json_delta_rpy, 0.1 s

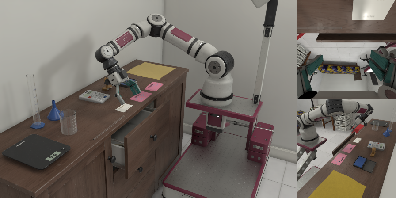R 630 -325 93, 0 58 -81, -100 1 0, 120. Camera 1801 388 741, -80 -42 -43, -47 88 1

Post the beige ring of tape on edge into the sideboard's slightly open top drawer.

{"done": true}
